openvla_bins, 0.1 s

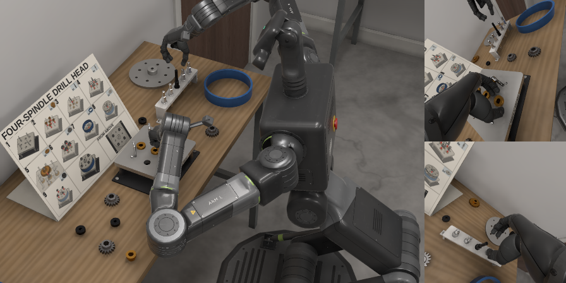R -117 -264 2068, 0 73 68, -90 -30 33, 35, tips 15 21 124, 23 72 125, 6 72 125, -10 40 66, -21 39 59. L -124 33 1879, -1 72 69, 37 64 -67, 34, tips 15 -22 125, 24 -72 126, 6 -71 126, -10 -40 66, -21 -39 59. Camera 1391, 0 -73 -68

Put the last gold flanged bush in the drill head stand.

128 128 128 128 128 128 93 128 128 128 128 128 128 128 128 128 128 128 128 128 128 128 128 125 125 128 128 128 92 128 128 128 128 128 128 128 128 128 128 128 128 128 128 128
